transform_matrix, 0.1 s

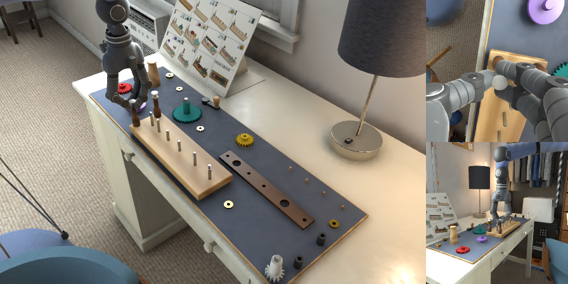R 568 -105 123, 0 0 -100, 94 33 0, 0, tips 0 -13 176, 15 8 176, -15 8 176. Base. Camera 402 -949 701, 33 67 -66, 89 -45 -1
matrix: -0.328 0.945 0.002 0.568 0.945 0.328 0.001 -0.105 0.000 0.002 -1.000 0.123; gripper: 0.000; thumb: 0.000 -0.013 0.176; index: 0.015 0.008 0.176; middle: -0.015 0.008 0.176
base: 0.000 0.000 0.000

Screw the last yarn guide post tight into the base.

matrix: -0.332 0.943 -0.003 0.568 0.943 0.332 -0.001 -0.105 0.000 -0.003 -1.000 0.121; gripper: 0.010; thumb: 0.000 -0.020 0.176; index: 0.015 0.020 0.178; middle: -0.015 0.019 0.178
base: 0.000 0.000 0.001
